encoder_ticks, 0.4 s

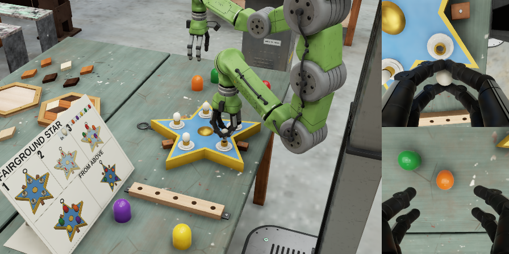R joints 22 19 33 53 131 133 19, 559 -388 176, 0 0 -100, 0 100 0, 82, tips 18 -49 147, 18 49 147, -18 49 147, -18 -49 147. L joints -31 -13 5 123 114 154 137, 312 63 125, 0 1 -100, -99 15 0, 0, tips 19 4 146, 18 -6 146, -18 -5 146, -18 5 146. Torso joints 832. Base. Camera 30 1187 941, 28 -77 -57, -94 -34 0
2295,2266,2419,2655,3539,3560,2269,82,18,-49,147,18,49,147,-18,49,147,-18,-49,147,1697,1903,2101,3444,3350,3795,3609,0,19,4,146,18,-6,146,-18,-5,146,-18,5,146,832,0,0,2048

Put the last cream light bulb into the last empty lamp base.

2295,2265,2420,2655,3539,3561,2268,82,18,-49,147,18,49,147,-18,49,147,-18,-49,147,1655,1950,2047,3411,3436,3695,3788,0,18,-12,138,18,18,133,-18,19,133,-18,-18,133,832,0,0,2048
